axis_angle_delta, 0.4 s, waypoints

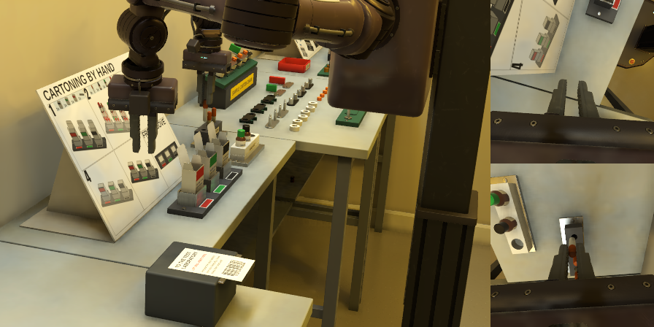R 497 -296 123, 0 1 -100, 100 0 0, 11. L 411 298 185, 4 -17 -98, -97 -23 0, 15. Base. Camera -101 1540 612, 24 -92 -32, -96 -27 6

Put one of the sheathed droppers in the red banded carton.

right position: -4.1 5.9 5.3; rotation: -0.72 0.66 -0.21 0.1; gripper: 0.9
left position: 0.0 0.0 0.0; rotation: -0.08 0.24 0.97 0.1
base: 0.0 0.0 0.0
